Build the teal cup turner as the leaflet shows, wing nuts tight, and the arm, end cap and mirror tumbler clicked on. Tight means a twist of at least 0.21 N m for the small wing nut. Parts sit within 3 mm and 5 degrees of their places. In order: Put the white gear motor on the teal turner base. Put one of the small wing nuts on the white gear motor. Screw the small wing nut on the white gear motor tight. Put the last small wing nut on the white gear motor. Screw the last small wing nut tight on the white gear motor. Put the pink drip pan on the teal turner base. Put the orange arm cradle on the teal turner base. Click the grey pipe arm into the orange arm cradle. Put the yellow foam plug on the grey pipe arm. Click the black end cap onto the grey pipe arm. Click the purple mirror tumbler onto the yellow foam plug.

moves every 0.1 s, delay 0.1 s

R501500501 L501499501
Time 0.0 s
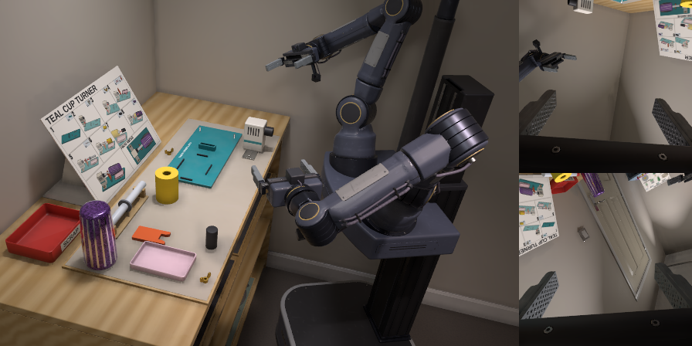C533 R527642609437507423570463439110e613591616 L523655484471507595405504471110e603609449

R501501500506498503500
R501503500516495507500
R501505499525492510500
R501506499530491512500
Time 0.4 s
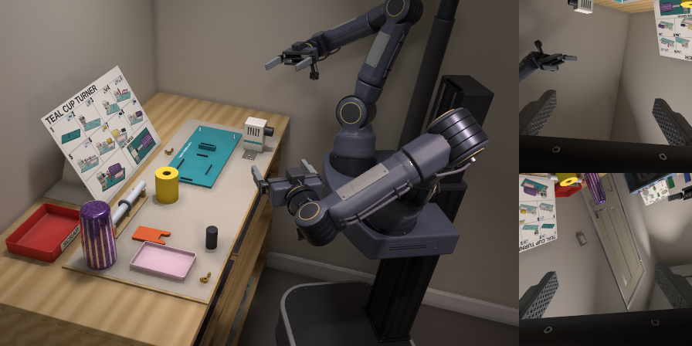C533 R527643609440515421575476438110e614591616 L523655484471507595405504470110e603609449

R501507499533489514500
R502507500533488514500
R502507501533486514500
R501507501534484514500
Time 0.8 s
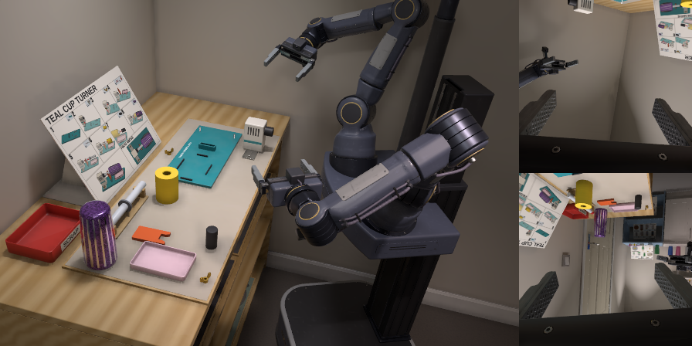C533 R527647608448544427586524454110e620593614 L523655484471507595405504470110e603609449

R501507501533483513500
R501507501532482513500
R501506501531481513500
R501505501531480511500
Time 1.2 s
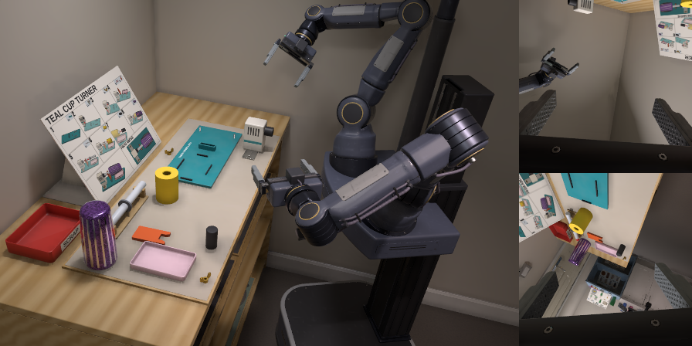C533 R527649609455565439586550489110e623594614 L523655484471507595405504470110e603609449

R501505502531478510500e505502498
R501506503530478510500e503501499
R501506503530477509500
R501504502530475507500
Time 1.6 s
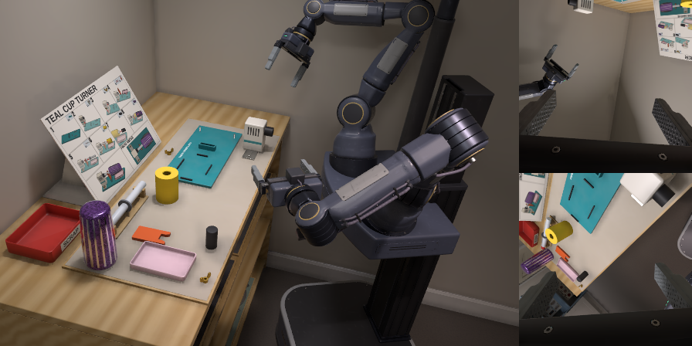C533 R527652609461584461570554546110e626595614 L523655484471507595405504470110e603609449

R501504502530474506500
R500504503529474505500
R500504504529473504500
R500503504528473503500
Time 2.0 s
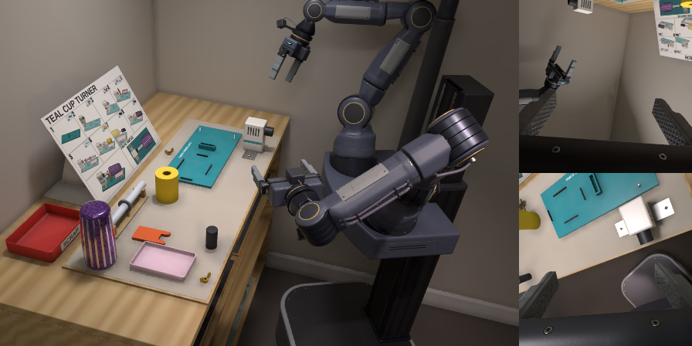C533 R527654610465593486541529586110e625595616 L523655484471507595405504470110e603609449

R500502503525475502500
R500501502520481501500
R500501501513487500500
hold
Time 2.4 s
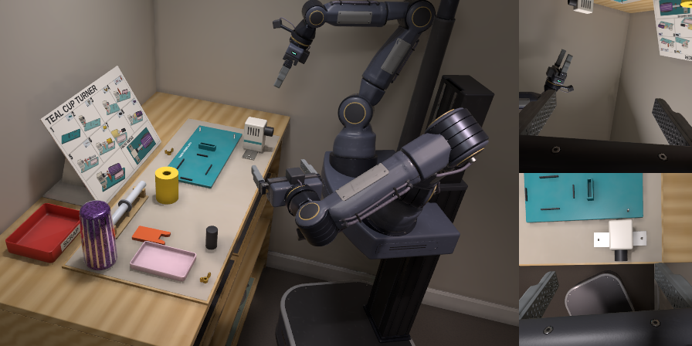C533 R527655611465594503515503599110e625595618 L523655484471507595405504470110e603609449

R501500501501499500500
hold
hold
hold
hold
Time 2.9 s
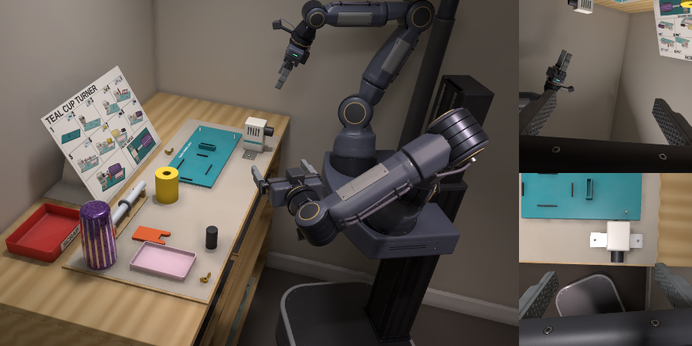C533 R527655611465594504513500599110e624595619 L523655484471507595405504470110e603609449

R501500501
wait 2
R501499501
B503499494
B509495480
L499500501 B518491462
B525487448
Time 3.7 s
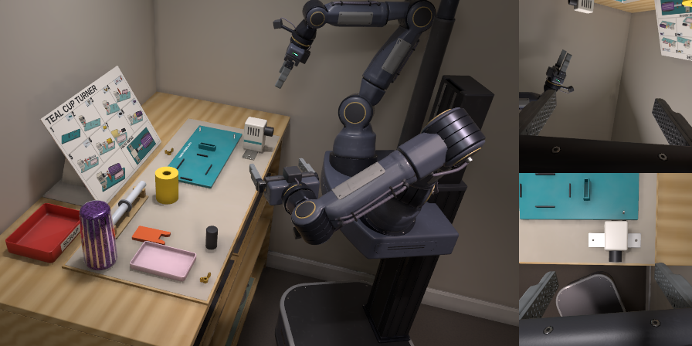C533 R527654615465594506516500599110e624595619 L518655488474506596404504474110e593609451

R498501502 B529485439
B528485440
B523487449
B517491463
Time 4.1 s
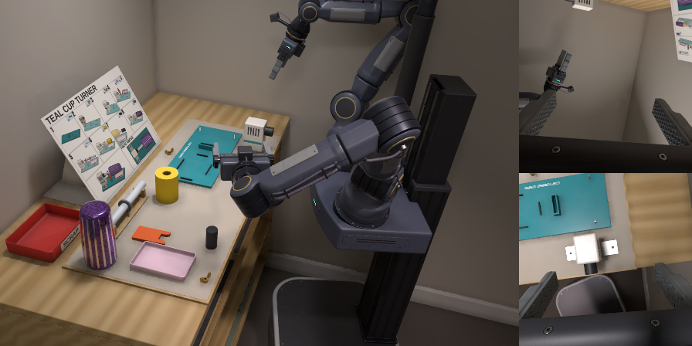C533 R525655634467594511532500595110e622595621 L495655510491507599401504491110e564609460

B508496482
R503499499
hold
hold
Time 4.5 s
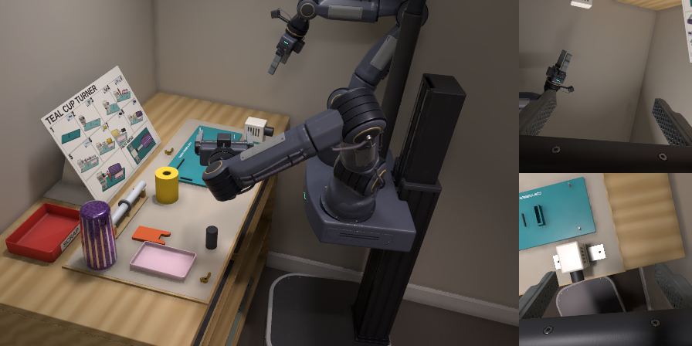C533 R526655639467594513537500593110e622596621 L490655517496507600400504495110e559609463

hold
hold
hold
hold
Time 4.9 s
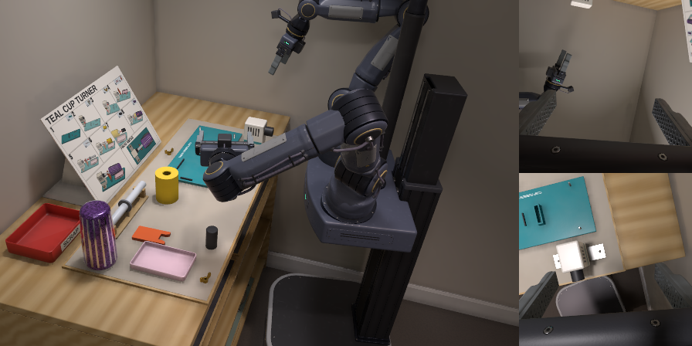C533 R526655639468594513537500593110e622595621 L490655517496507600400504495110e558609463

R496513494499498495474
R490526486497497490500
R484538480496496486500
R483543478495495484500
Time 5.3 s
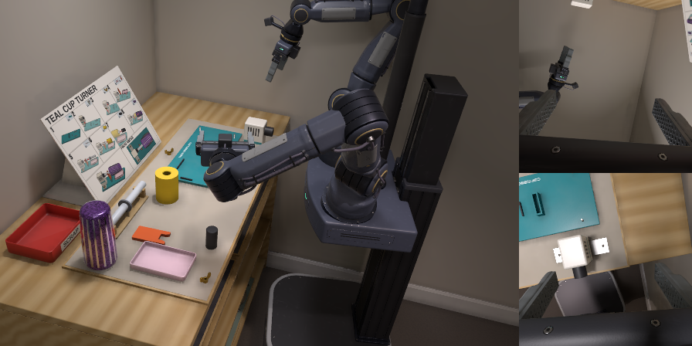C533 R523662635476597509534499594110e616593625 L490655516495507600400504495110e558609463

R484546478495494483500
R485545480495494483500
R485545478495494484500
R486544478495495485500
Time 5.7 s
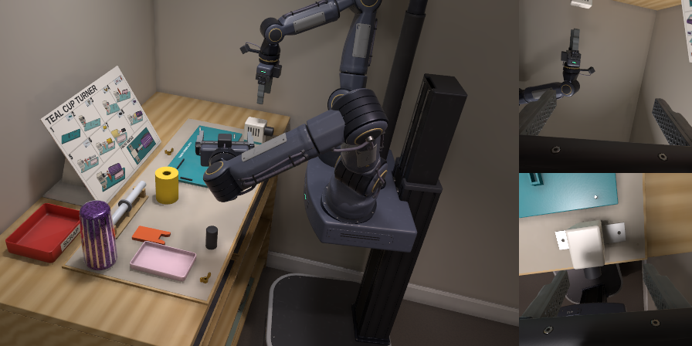C533 R515683625503600501525499597084e581594648 L490655517495507600400504495110e559609463

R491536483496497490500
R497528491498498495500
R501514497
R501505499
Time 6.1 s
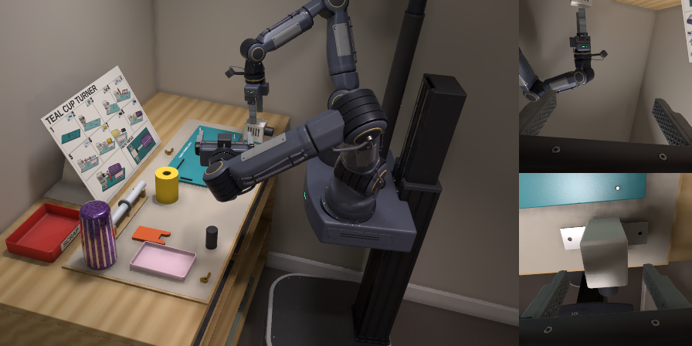C533 R512696620513599497522500598084e565601654 L490655517495507600400504495110e559609463

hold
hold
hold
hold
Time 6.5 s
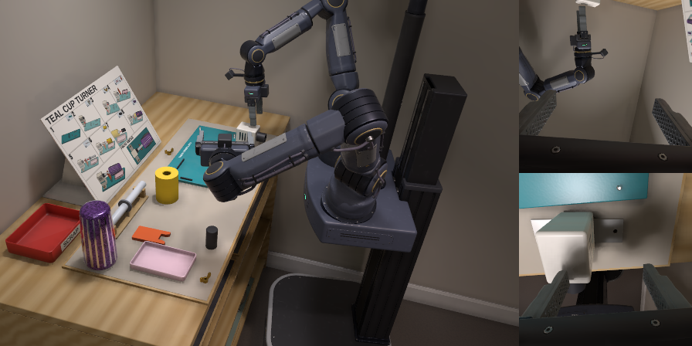C533 R512695620513599497522500598084e565601654 L490655517496507600400504495110e559609463

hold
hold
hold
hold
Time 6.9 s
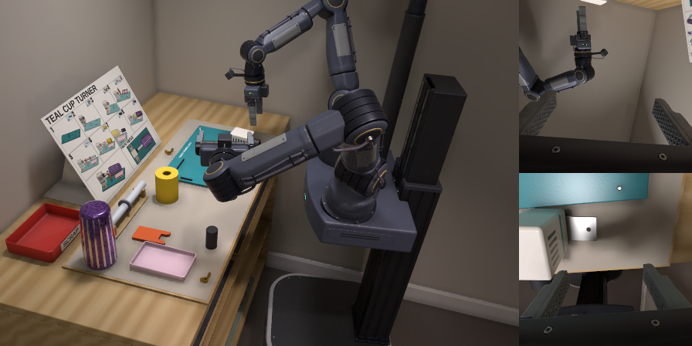C533 R512695620513599497522500598084e565600654 L490655517496507600400504495110e559609463

R498490494501501502500
R495481486501502505500
R489481474502504510500
R485489466503505512500
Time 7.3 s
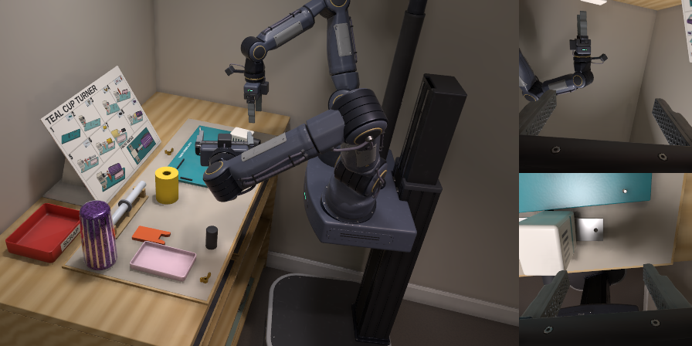C533 R509690614506600499525500597084e567599652 L490655517496507600400504495110e559609463

R484499463504505513500
R484508465503505513500
R489513474502504510500
R493514484501503506500
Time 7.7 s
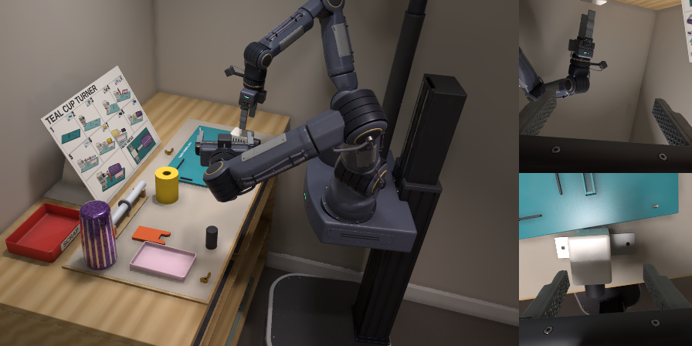C533 R503691601490599504531499595084e561599649 L490655516496507600400504495110e559609463

R497509493500501503500
hold
R501500501
hold
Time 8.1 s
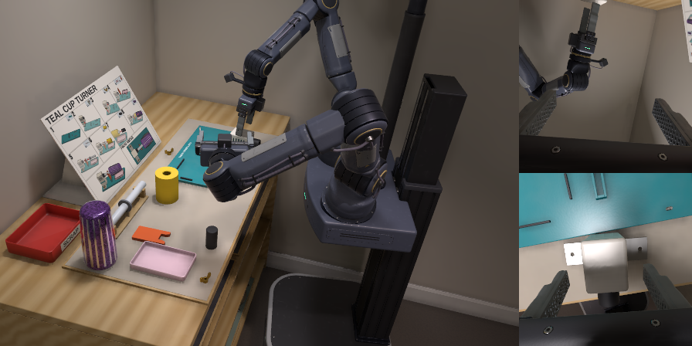C533 R501695598487599505532500595084e556600647 L490655516496507600400504495110e559609463

R501502501
R500511501
R498522501500500501500e483508501
R497530501e478511501
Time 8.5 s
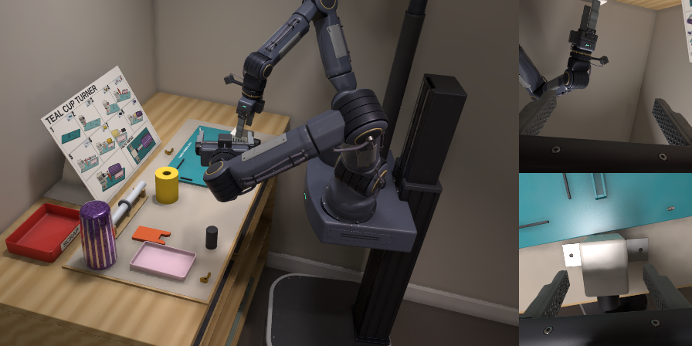C533 R501699599486599505532500595084e553601647 L490655516495507600400504495110e559609463

R498531501e478512499
R500526501e482510498
R500519501
R500510501
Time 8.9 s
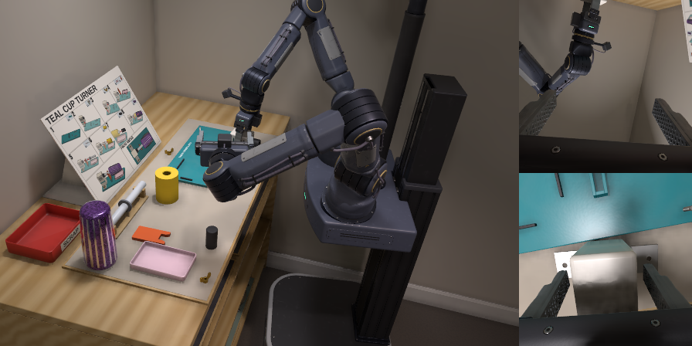C533 R500710599486599505532500595084e545606647 L490655516496507600400504495110e559609463

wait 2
R501499501500500500460
R501499501500500500460
R501499500500500500460
hold
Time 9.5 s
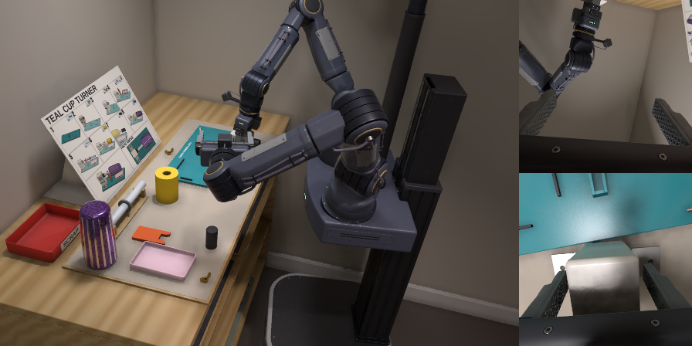C533 R500711599486599505532500595084e545606647 L490655516496507600400504495110e559609463

R501500500500500500460
R501500501500500500460
R501500501500500500490
R501500501500500500490
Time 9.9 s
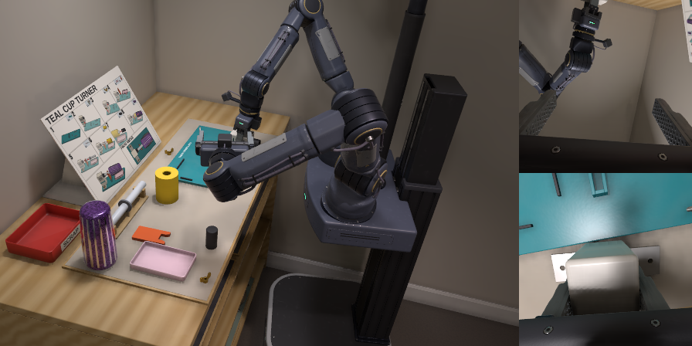C533 R500711599486599505532500595056e545606647 L490655516496507600400504495110e559609463

R501500501500500500490
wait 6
R501483501500501500500
R499468504500505500500
R489464517499520500500
R481473531499536499500
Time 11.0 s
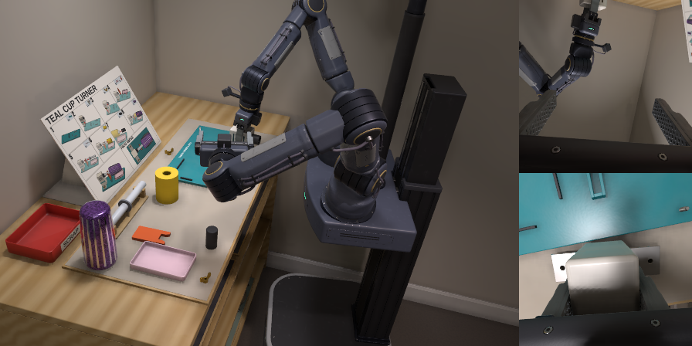C533 R499704600487599506538500593056e551603647 L490655516496507600400504495110e559609463

R474483540499546498500
R473489542499549499500e495505504
R473494543500549500500
R472494543501550501500
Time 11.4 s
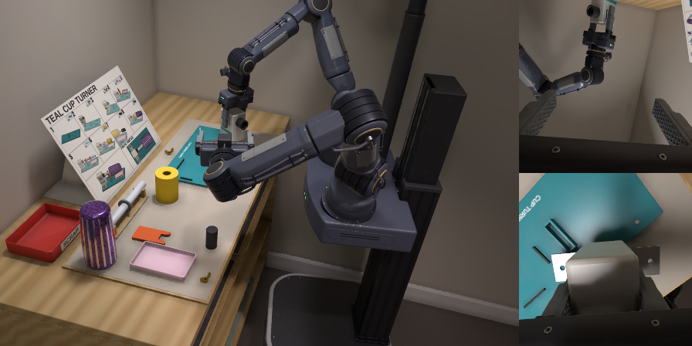C533 R490698614494599510582499557056e551603648 L490655516495507600400504495110e559609463

R472494542502549501500
R475496537503544501500
R483506527502531501500
R493516512501515501500
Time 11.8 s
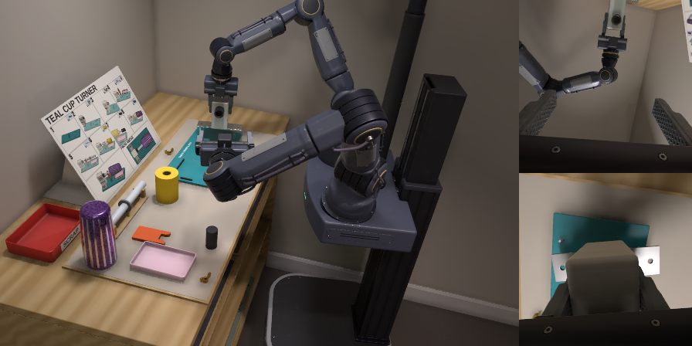C533 R478697632502599514600499490056e545606648 L490655517495507600400504495110e559609463

R499513504
hold
R501498500500500500500
hold
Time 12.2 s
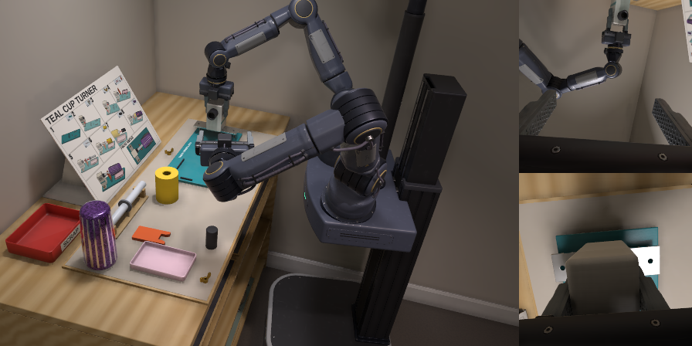C533 R476702635503599514597500477056e542608648 L490655517496507600400504495110e559609463

hold
R502500500
R503502500
R504504500
